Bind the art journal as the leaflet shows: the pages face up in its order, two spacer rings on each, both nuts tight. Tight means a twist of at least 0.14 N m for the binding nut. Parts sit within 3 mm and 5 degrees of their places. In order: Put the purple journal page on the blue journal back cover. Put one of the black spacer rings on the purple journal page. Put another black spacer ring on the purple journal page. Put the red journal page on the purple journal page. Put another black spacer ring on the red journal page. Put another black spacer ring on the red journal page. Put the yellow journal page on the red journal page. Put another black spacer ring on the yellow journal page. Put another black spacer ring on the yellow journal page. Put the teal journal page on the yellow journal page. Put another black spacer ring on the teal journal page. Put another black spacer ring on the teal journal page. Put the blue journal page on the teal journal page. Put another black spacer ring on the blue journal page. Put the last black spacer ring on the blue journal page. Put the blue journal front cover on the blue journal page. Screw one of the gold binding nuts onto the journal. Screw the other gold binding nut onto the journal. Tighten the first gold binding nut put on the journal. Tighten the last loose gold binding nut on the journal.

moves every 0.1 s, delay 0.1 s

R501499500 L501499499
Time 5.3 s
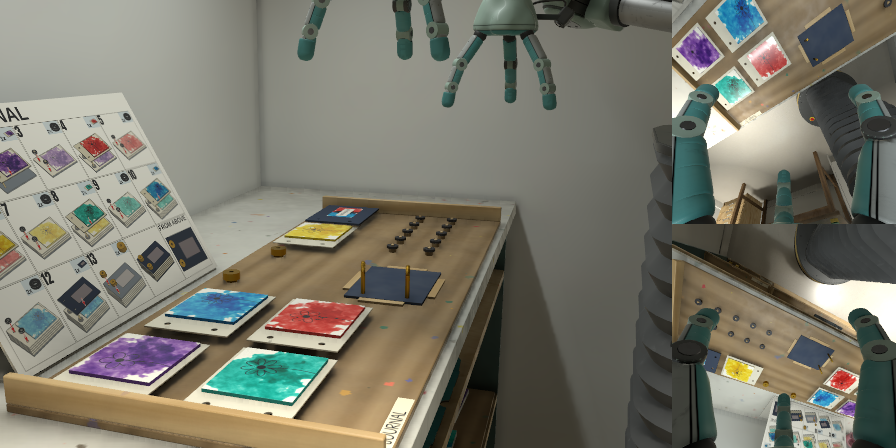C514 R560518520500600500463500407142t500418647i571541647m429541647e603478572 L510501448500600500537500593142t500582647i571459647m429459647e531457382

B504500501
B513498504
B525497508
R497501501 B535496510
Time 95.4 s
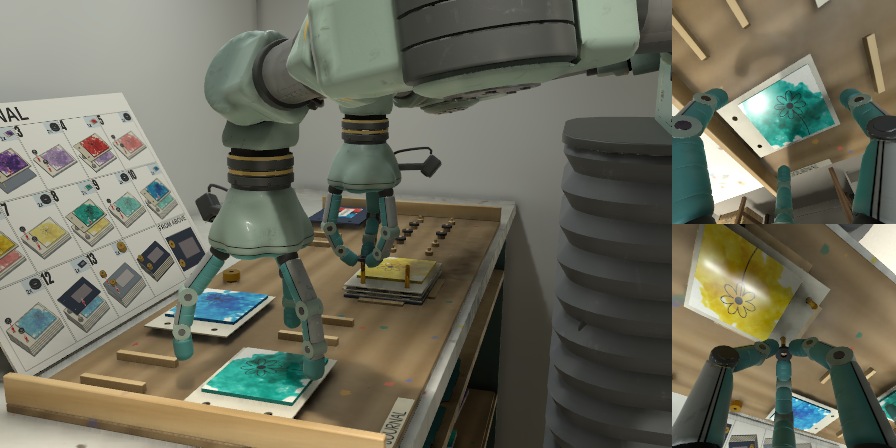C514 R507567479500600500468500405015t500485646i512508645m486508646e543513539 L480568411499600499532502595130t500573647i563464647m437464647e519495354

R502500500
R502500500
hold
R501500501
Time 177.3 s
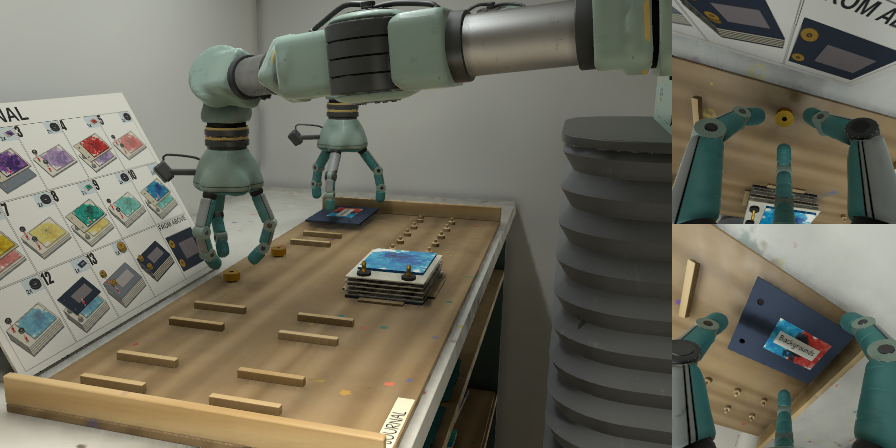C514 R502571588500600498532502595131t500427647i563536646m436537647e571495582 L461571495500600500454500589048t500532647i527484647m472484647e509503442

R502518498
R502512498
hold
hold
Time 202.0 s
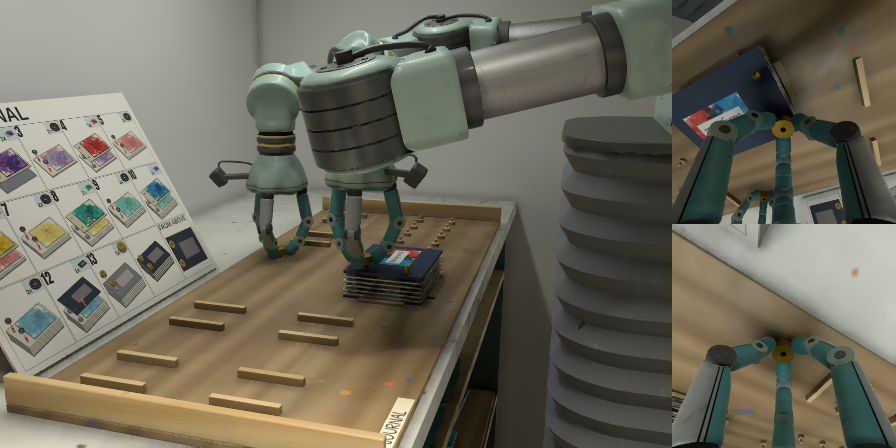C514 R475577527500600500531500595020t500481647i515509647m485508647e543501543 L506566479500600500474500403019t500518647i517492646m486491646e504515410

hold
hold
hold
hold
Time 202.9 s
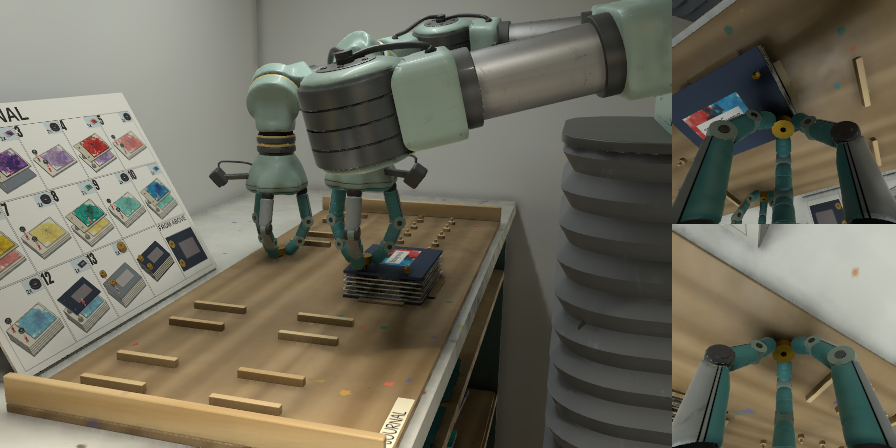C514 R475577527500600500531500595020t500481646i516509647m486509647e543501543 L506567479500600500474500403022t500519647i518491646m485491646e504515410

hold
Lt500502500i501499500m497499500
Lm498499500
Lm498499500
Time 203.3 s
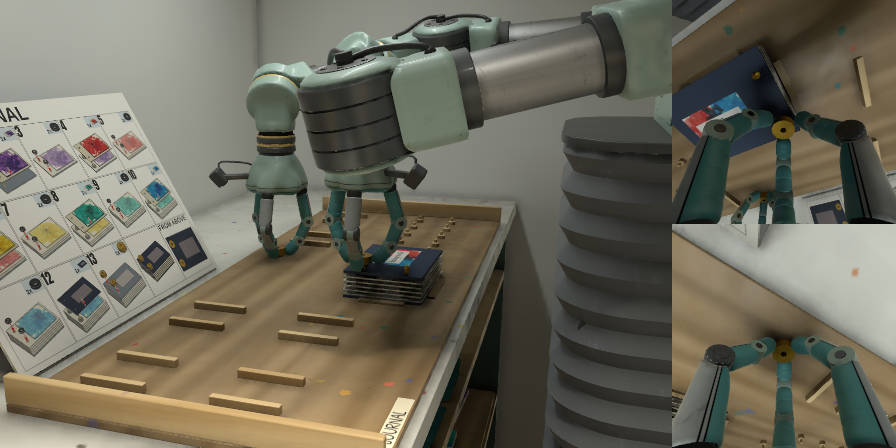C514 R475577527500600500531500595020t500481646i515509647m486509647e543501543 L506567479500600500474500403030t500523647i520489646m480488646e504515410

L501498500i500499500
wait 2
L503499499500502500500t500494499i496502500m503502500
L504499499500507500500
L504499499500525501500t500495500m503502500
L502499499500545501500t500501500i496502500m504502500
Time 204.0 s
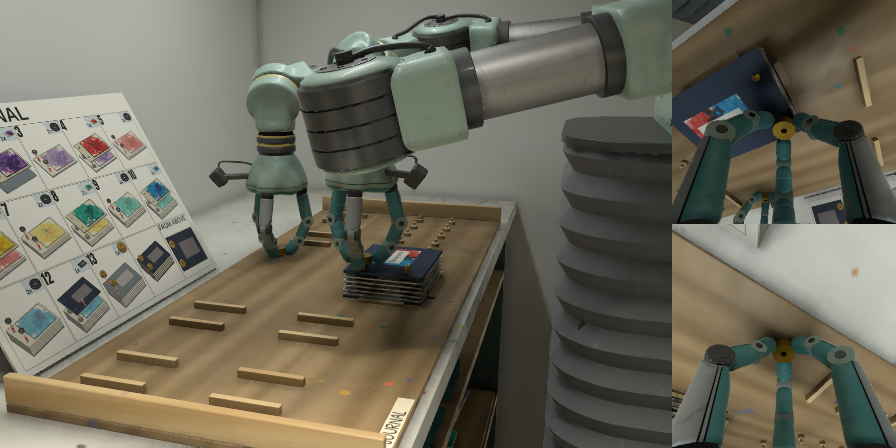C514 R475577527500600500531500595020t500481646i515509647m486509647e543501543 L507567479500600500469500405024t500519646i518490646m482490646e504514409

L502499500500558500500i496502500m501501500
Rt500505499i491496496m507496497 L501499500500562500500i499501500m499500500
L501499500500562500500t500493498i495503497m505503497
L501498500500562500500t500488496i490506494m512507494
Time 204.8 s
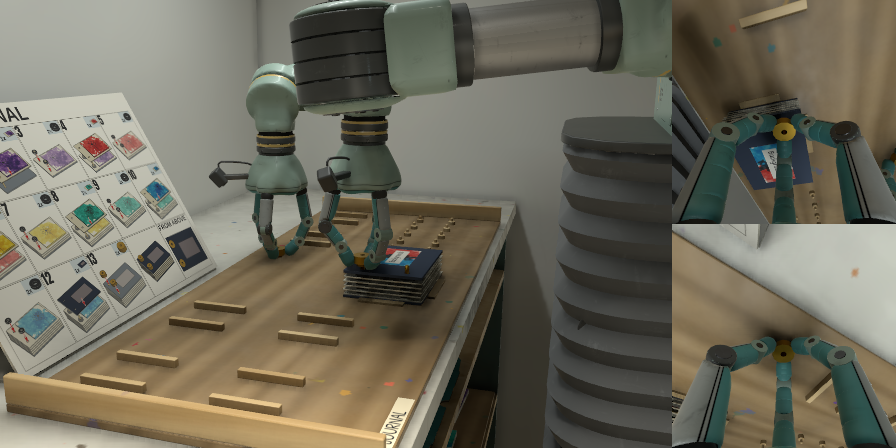C514 R475577527500600500531500595020t500481647i515509647m485509647e543501543 L507567479500600500403500522018t500517646i514490646m485492646e501500409

L502498500500563500500
L501498500500562500500
L501498500500562500500
L501498500500563500500
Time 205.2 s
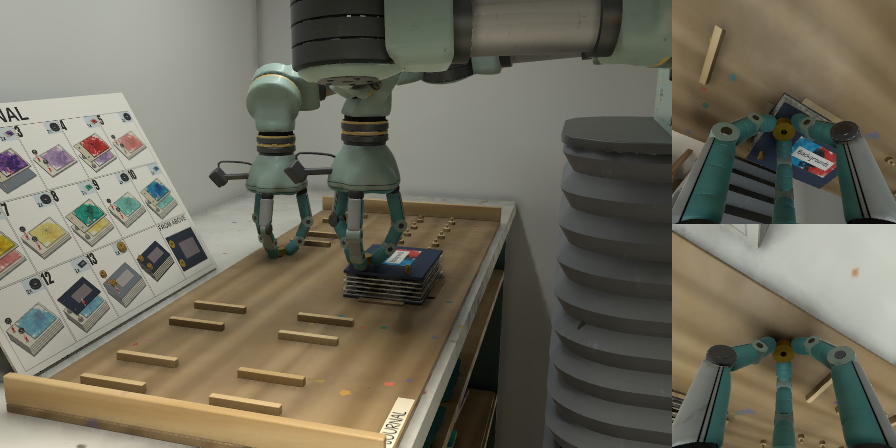C514 R475577527500600500531500595020t500481647i515509647m485509647e543501543 L507567479500600500447500585018t500517646i514490646m485492646e501494410

L501498500500563500500i487511492m515507492
L501498500500563500500
L501498500500562500500
L501498500500562500500
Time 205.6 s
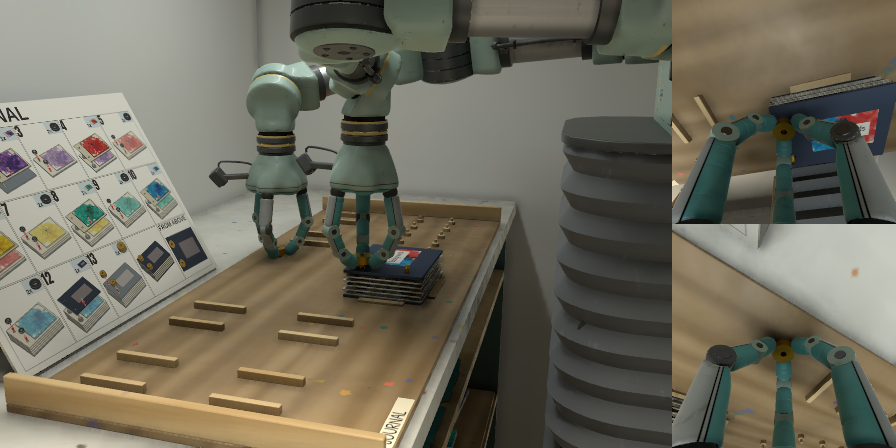C514 R475577527500600500531500595020t500481647i515509647m485509647e543501543 L507567479500600500522500597018t500517646i514491646m485491646e501488412

L502499500500563500500e501491505
L502498500500563500500
L502498500500563500500
L501498500500563500500
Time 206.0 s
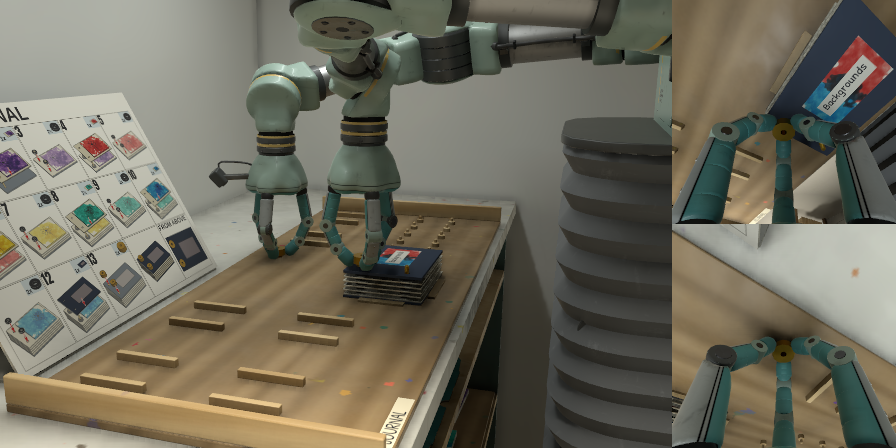C514 R475577527500600500531500595020t500481647i515509647m485509647e543501543 L507567479500600500584500554018t500517646i514491646m485491646e502484413

L501499501500563500500
L501498501500562500500
L501498501500562500500
L501498501500563500500
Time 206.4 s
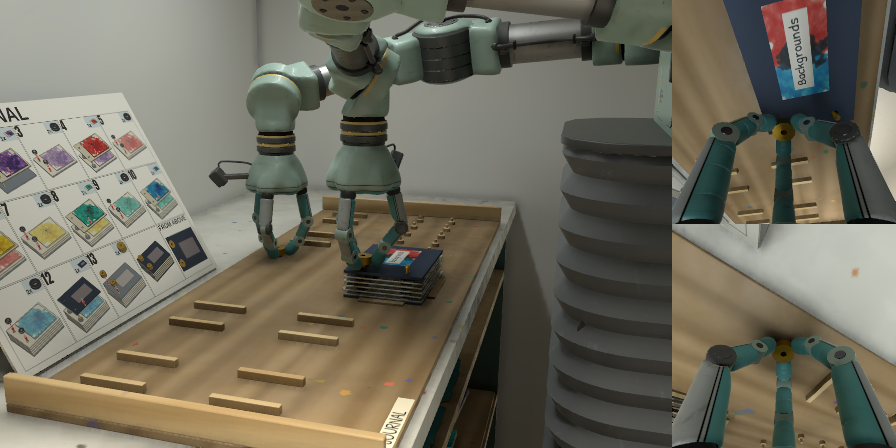C514 R475577527500600500531500595020t500481647i515509647m485509647e543501543 L507567479500600500598500479018t500517646i514491646m485491646e502480414

L502499500500563500500
L502498500500559500500
L502498500500541500500m515506492
hold
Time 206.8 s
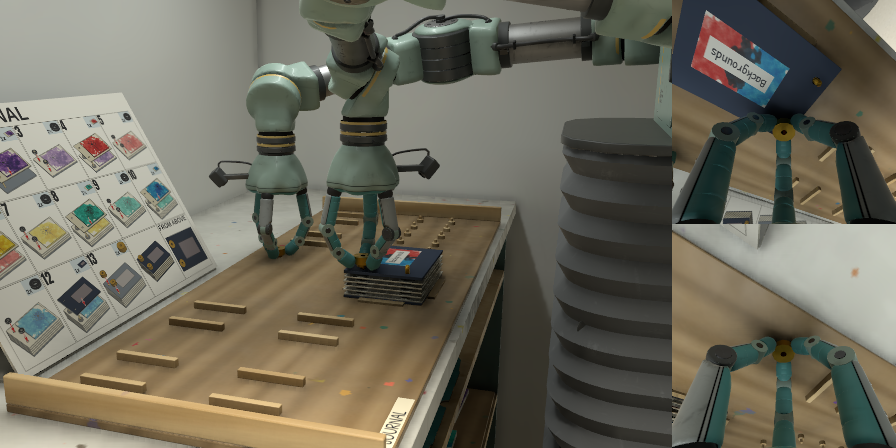C514 R475577527500600500531500595020t500481647i515509647m485509647e543501543 L507567479500600500557500418018t500517646i514491646m485491646e503477416

L501499500500506500500
hold
hold
hold
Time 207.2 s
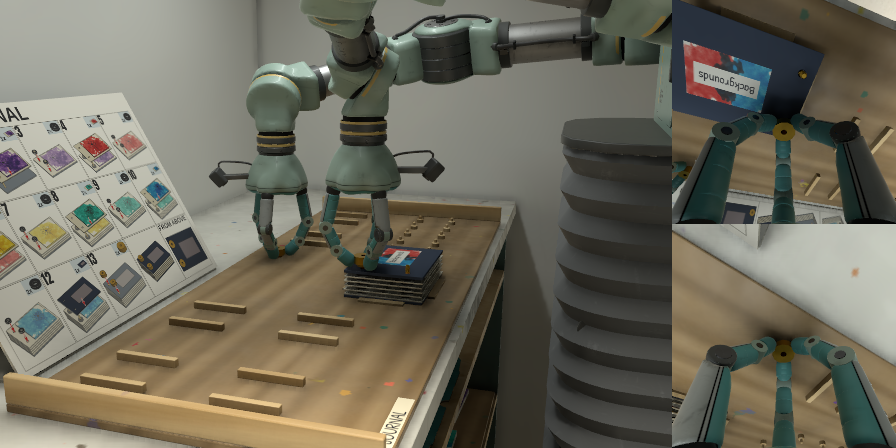C514 R475577527500600500531500595020t500481647i515509647m485509647e543501543 L507567479500600500548500412018t500517646i514491646m486490645e503477416

L502498500500497500500t500493497i492506496m508504496
L502498500500492500500t500499500i499501500m501500500
L502498500500474500500t500501500i501499500m499499500
L501498500500454500500t500502500i502499500m498499500
L501499500500441501500t500503499i503498499m497499499
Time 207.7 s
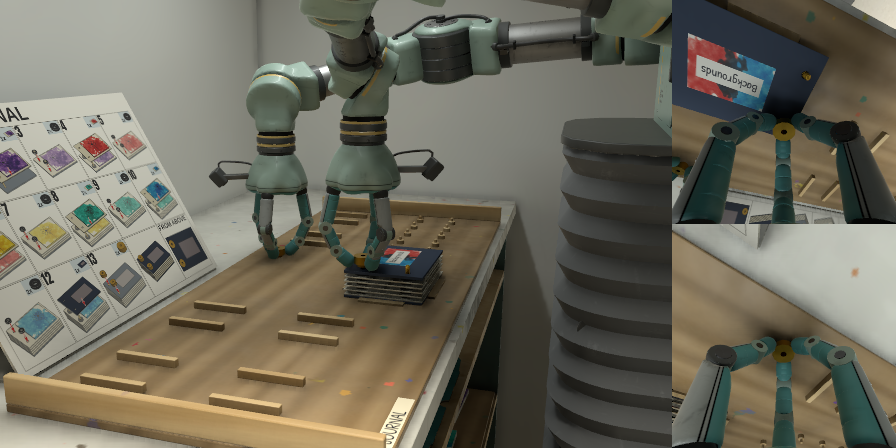C514 R475577527500600500531500595020t500481647i515509647m485509647e543501543 L507567479501600500564500423022t500519647i516490646m484489646e503478415

L501499500500436501500
L501499500500436500500m499500500
L501499500500435500500t500502501i502499501m499500501
L501499499500435500500t500502500m499500501
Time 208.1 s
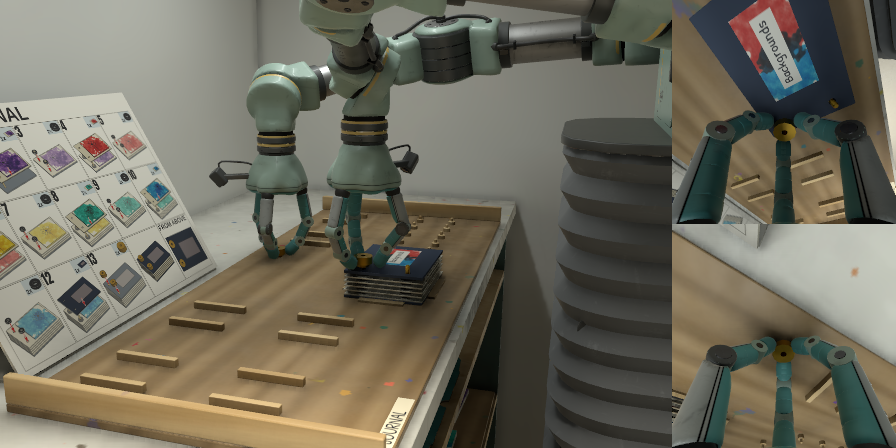C514 R475577527500600500531500595020t500481647i515509647m485509647e543501543 L507567479500600500600500490027t500522646i518489646m482489645e502481414

L501499499500435500500m499500501e498515496
L502499499500435500500t500501500i501500500m499500500
L501498500500436500500m499500500
L501498500500436500500
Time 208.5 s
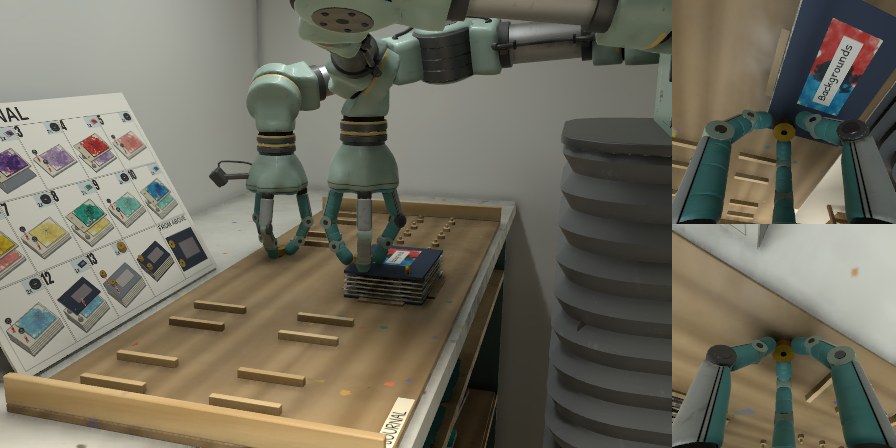C514 R475577527500600500531500595020t500481647i515509647m485509647e543501543 L507567479501600500575500566030t500523646i520488646m481489646e502486412

L501499500500436500500
L501499500500435500500
L501499500500435500500e499519497
L501499499500435501500
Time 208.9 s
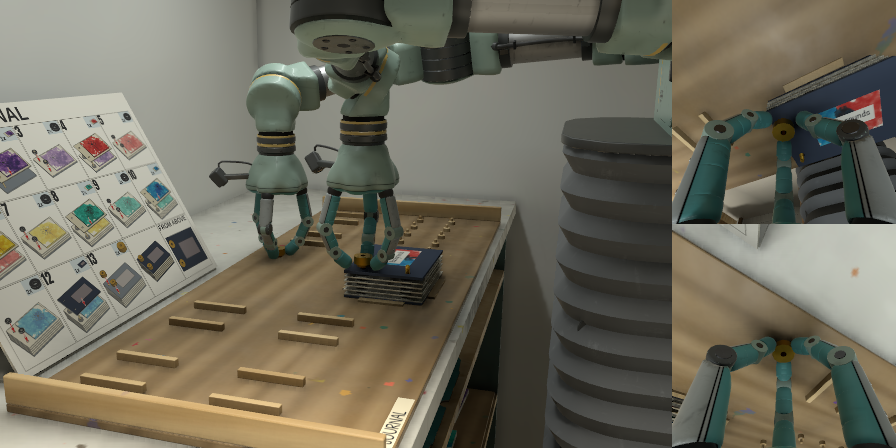C514 R475577527500600500531500595020t500481647i515509647m485509647e543501543 L507567479501600500505499600031t500524647i520488646m480489646e501491411

L501499499499435501500
L502499500499436500500
L502499500500436500500
L501498500500436500500
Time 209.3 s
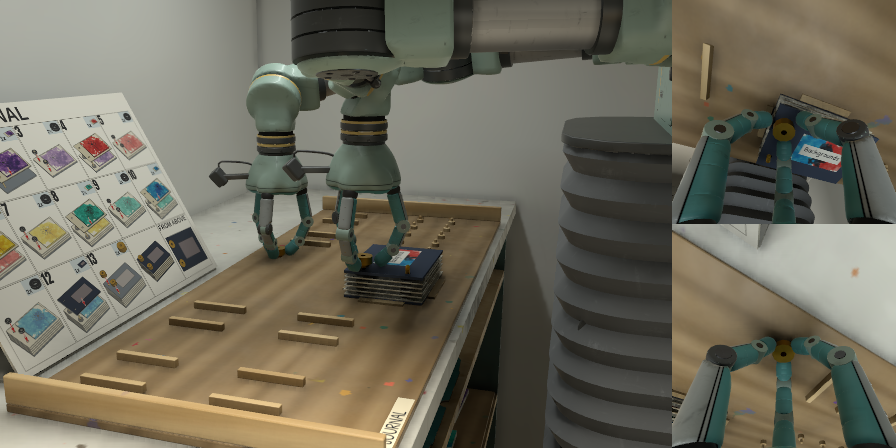C514 R475577527500600500531500595020t500481647i515509647m485509647e543501543 L507567479500600500431500572031t500524647i520488646m480489646e501497410

L501499500500435500500
L501499500500435500500
L501499500500435500500
L501499500500436500500
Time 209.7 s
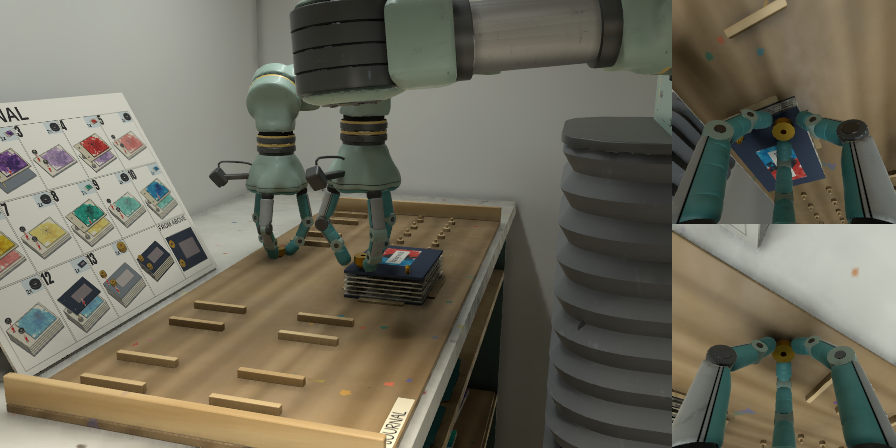C514 R475577527500600500531500595020t500481647i515509647m485509647e543501543 L507567479500600500400500500031t500524647i520488646m480489646e502503409

Rt500505497i493496497m507498497 L501499500500436501500
L501499500499436501500e504524502
L502498500500435500500
L502498500500435500500
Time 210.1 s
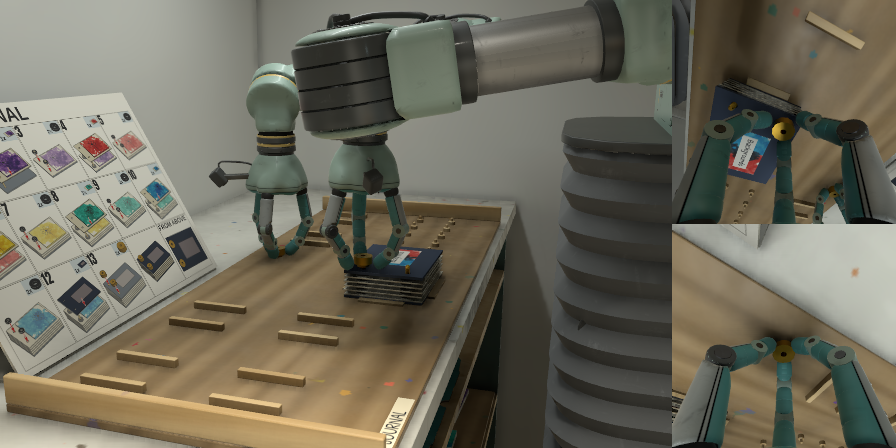C514 R475577527500600500531500595020t500482646i515509647m485509647e543501543 L507567479500600500431500428031t500524647i520488646m480489646e503511409

L501499500500435500500
L501499500500436500500
L501499500500439500500
L501499500500458500500
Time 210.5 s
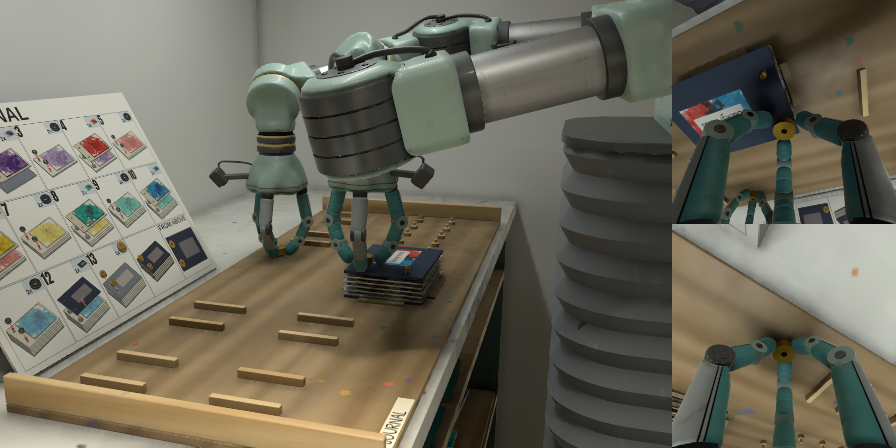C514 R475577527500600500531500595020t500482646i515509647m485509647e543501543 L507567479500600500504500400031t500524647i520488646m480489646e505518410

hold
hold
hold
Ri492496497m507496497 L501499499500500500500
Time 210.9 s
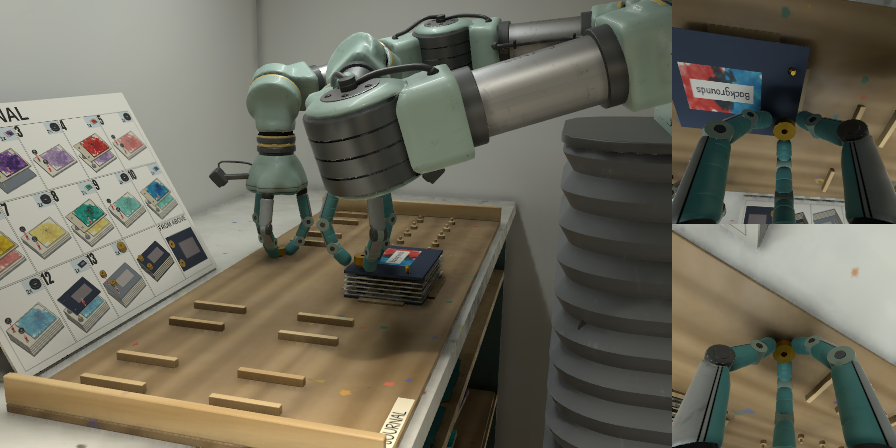C514 R475577527500600500531500595020t500482646i515509647m485509647e543501543 L507567479500600500531500405031t500524647i520488646m480489646e505520410

Lt500496500i497502500m503502500
L501498500500502500500t500495500i496502500m504502500
L502498500500508500500t500495500i496502500
L501499500500526500500t500495500i496502500m504502500
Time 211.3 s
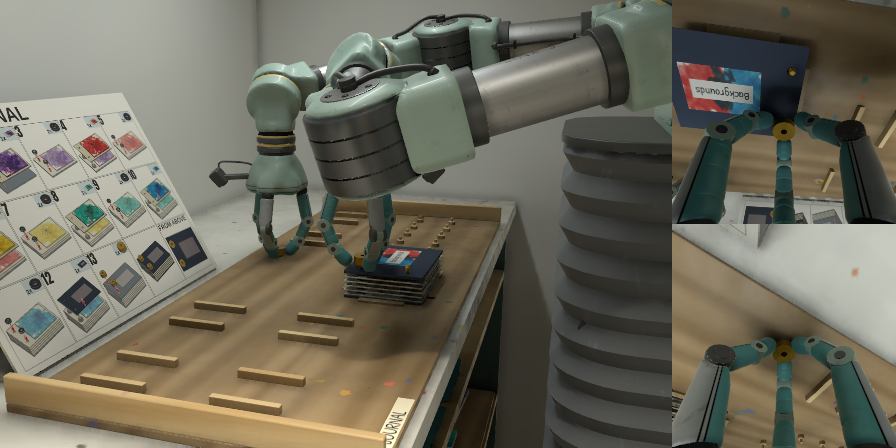C514 R475577527500600500531500595020t500482646i515509647m485509647e543501543 L507567479500600500530500405024t500520647i518490646m483490646e505520410

L501499500500546500500t500499500i496503500m504502500
L500499500500559501500t500499500i500501500m501500500
L501499500500564501500t500494497i494504497m506503497
L502499500500564500500t500488494i488507493m512506493
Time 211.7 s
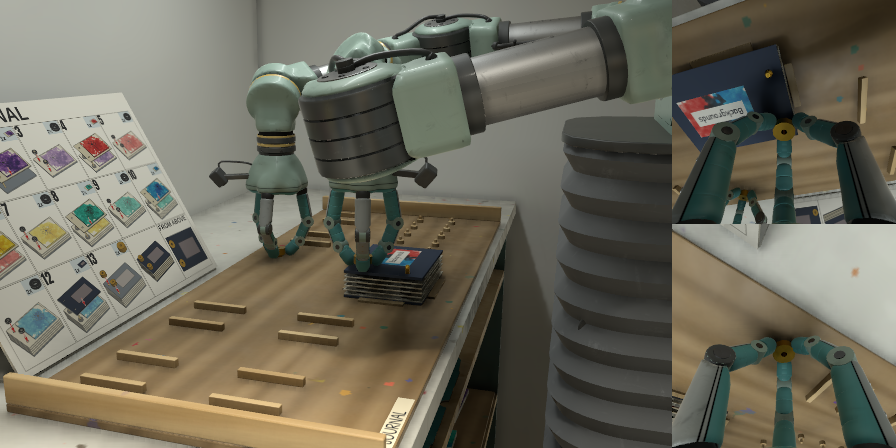C514 R475577527500600500531500595020t500482646i515509647m485509647e543501543 L507567479500600500475500403022t500519647i516490647m484491647e503513409

Rt501504499i491496496 L501498500500565500500t500486493i484510490m516509490
L501498500500564500500
L501498500500565500500
L502498499500564500500i487511492m515508492
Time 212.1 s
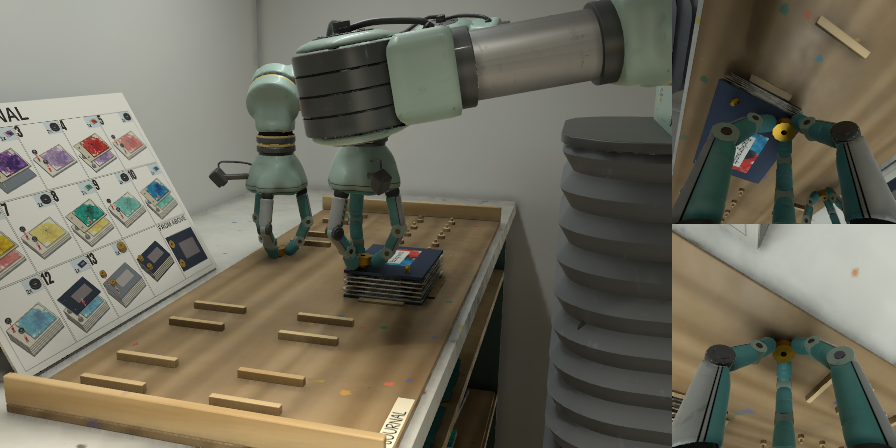C514 R475577527500600500531500595020t500481646i515509647m485509647e543501543 L507567479500600500413500451018t500517646i514490646m485492646e502506409

L501497500500565500500
L501498500500565500500
L501498500500565500500
L501498500500564500500
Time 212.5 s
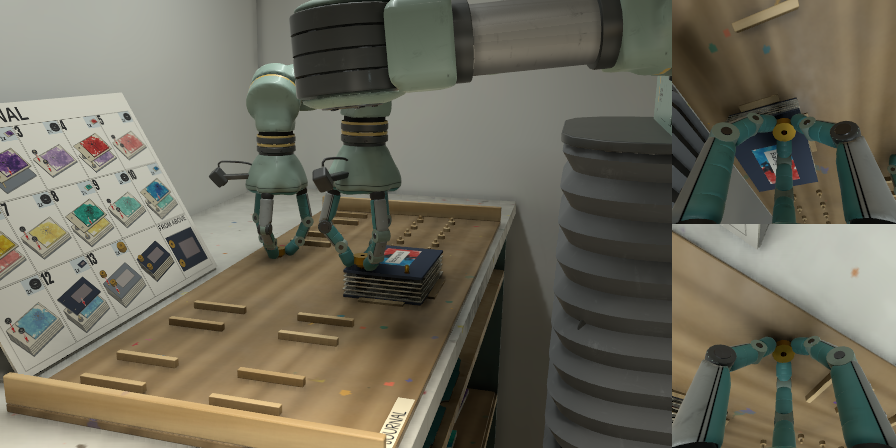C514 R475577527500600500531500595020t500481646i515509647m485509647e543501543 L507567479500600500405500530018t500517646i514490646m485492646e501499410

L501497500500564500500
L501498500500564500500
L501498500500565500500
L501498500500565500500i487512492
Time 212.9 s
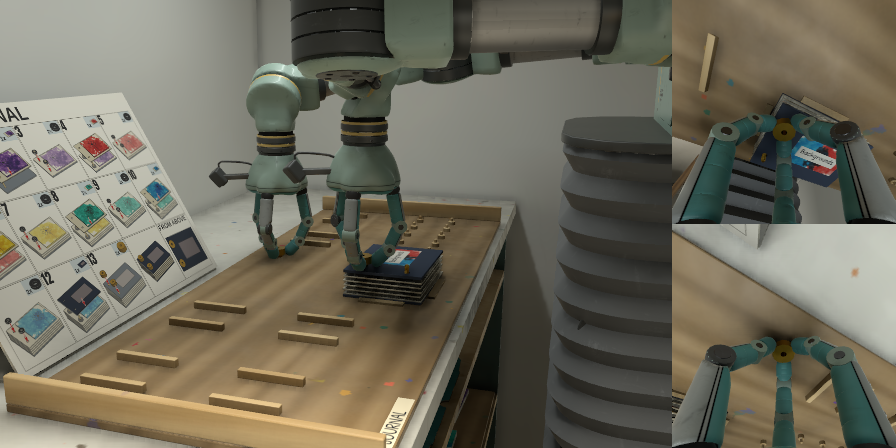C514 R475577527500600500531500595020t500481646i515509647m485509647e543501543 L507567479500600500455500589018t500517646i514490646m485491646e501493411

L501498500500565500500
L502498500500565500500
L501498500500565500500
L501498500500564500500
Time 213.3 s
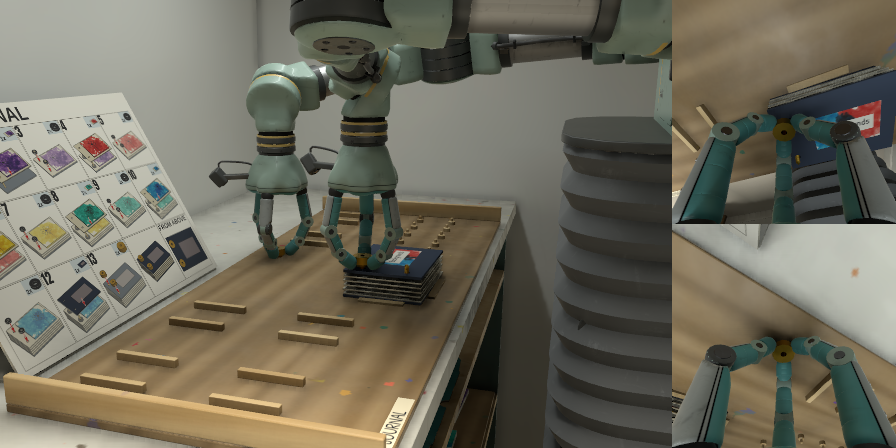C514 R475577527500600500531500595020t500481646i515509647m485509647e543501543 L507567479500600500534500594018t500517646i514490646m485491646e501487412

L501498500500564500500
L502498500500564500500
L502498500500565500500
L502499500500565500500
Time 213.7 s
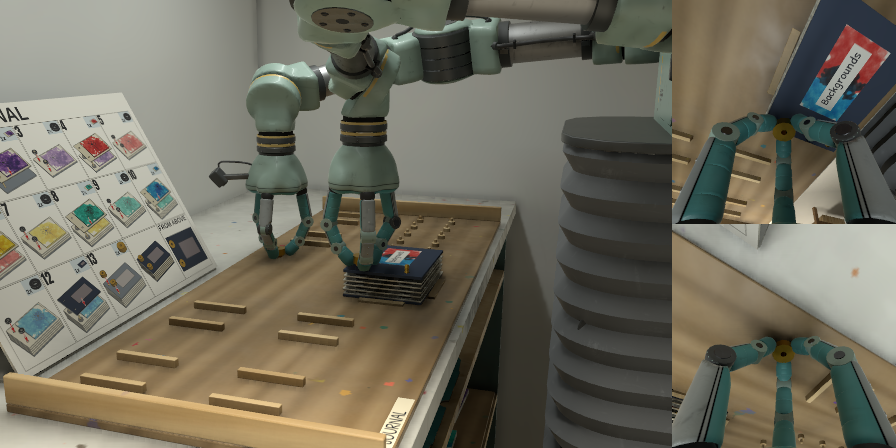C514 R475577527500600500531500595020t500481646i515509647m485509647e543501543 L507567479500600500591500541018t500517646i514491646m485491646e502482414

L501499500500565500500
L502499500500565500500i488513491
L501498500500565500500
L502498500500565500500
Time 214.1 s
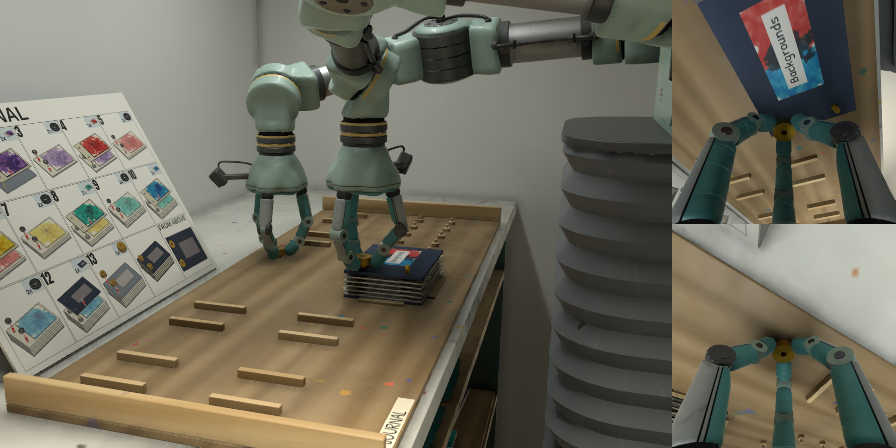C514 R475577527500600500531500595020t500481646i515509647m485509647e543501543 L507567479500600500592500462018t500517646i514491646m485491646e503478415

L502498500500561500500
L502498500500542500500
Ri492495495 L501498500500521500500
Lt500489495i490511493m511508494
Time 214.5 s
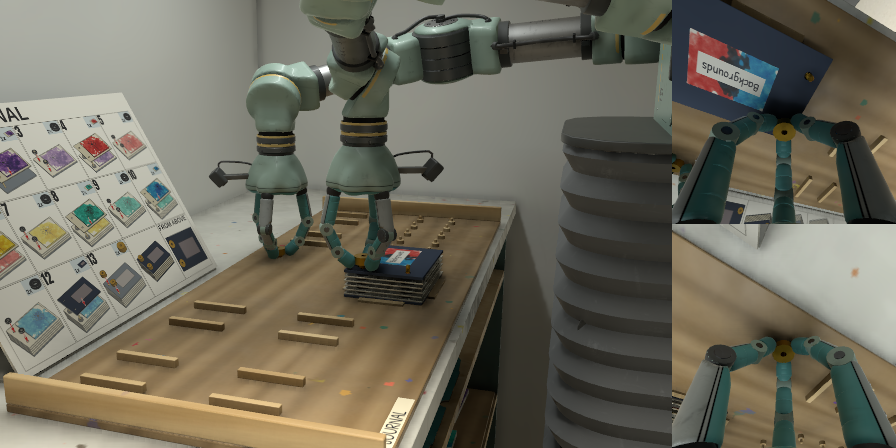C514 R475577527500600500531500595020t500481646i515509647m485509647e543501543 L507567479500600500550500413018t500517646i515491646m486491646e503476416

Lt500491496i492509495m509506495
hold
Li492509495
hold
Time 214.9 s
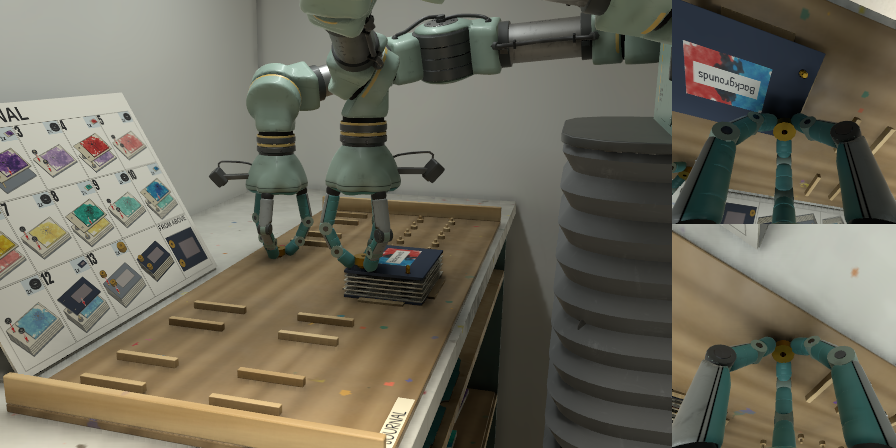C514 R475577527500600500531500595020t500481646i515509646m485509647e543501543 L507567479500600500548500412019t500518646i515491646m485492646e503476416

L502498499
Ri493496497 L502497499
hold
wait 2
L501498500500498500500t500492497i494507496m506505497
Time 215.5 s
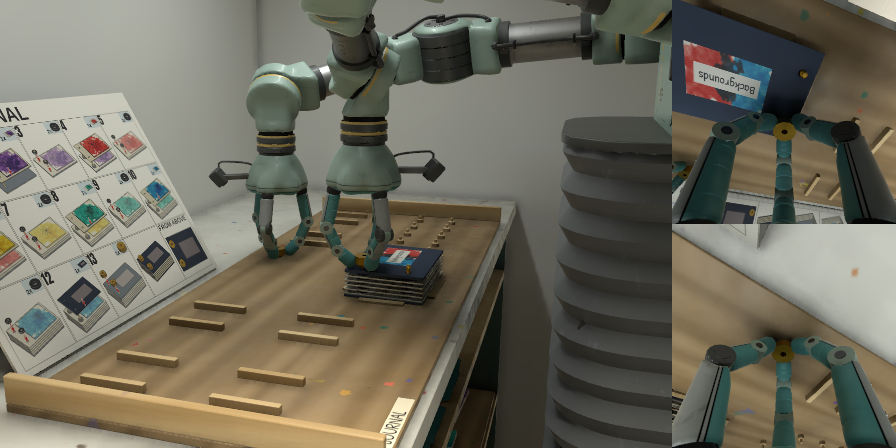C514 R475577527500600500531500595020t500481646i515509647m485509647e543501543 L507567479500600500548500412019t500518646i515491646m485492646e503476416

L501498500500492500500t500497499i498502499m502502499
L501498500500474500500t500501500i501500500m499500500e498510497
L501498499500454500500t500502500i502499500m498499500
L502499499500441500500t500503500i502498500m497499500
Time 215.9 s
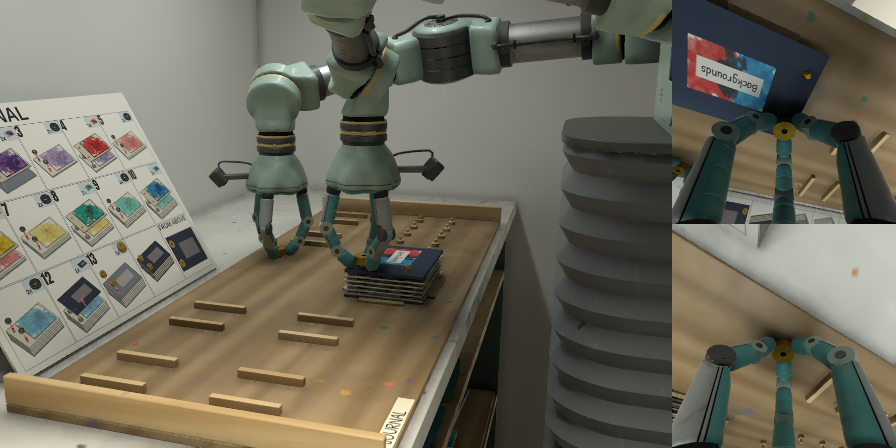C514 R475577527500600500531500595020t500481646i515509647m485509647e543501543 L507567479500600500564500423022t500519647i516491646m484491646e503478415

L501499500500436500500t500503500i502498500m498499500
L501499500500436500500
L501499500500435500500i501499500m499499500
L501499499500435500500i501499500m499499500
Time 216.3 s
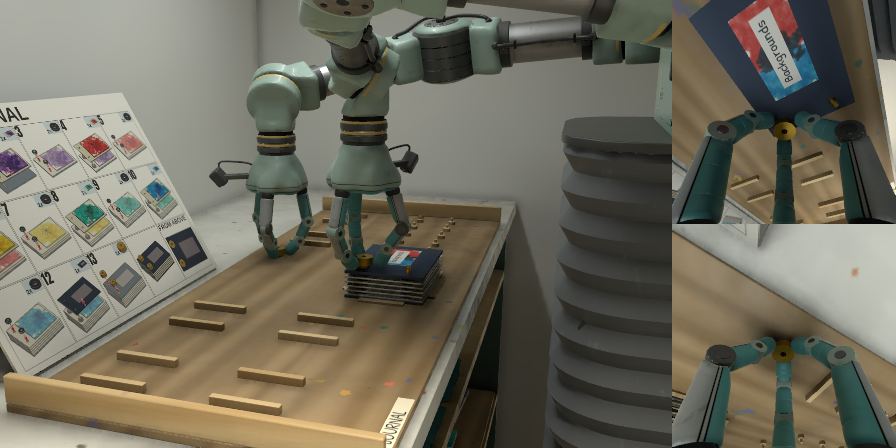C514 R475577527500600500531500595020t500481646i515509647m485509647e543501543 L507567479501600500600499491027t500523647i518489646m482490646e502482413

L501499499500435500500i501499500m498499500
L501499500499436500500i501499500
L502499500499436500500
L502499500500436500500i501500500
